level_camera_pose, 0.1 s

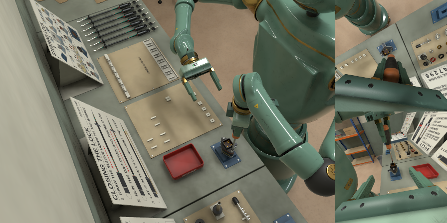R 99 927 720, 41 36 -84, -90 -1 -45, 95. L 185 890 539, 0 100 -1, -24 -1 -97, 29. Base. Camera 1919, -4 82 57, 100 5 0
R525732430541536416410499455095 L546722385500600499476499403029 B500500500

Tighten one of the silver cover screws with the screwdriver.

L546722385500600501448501415000
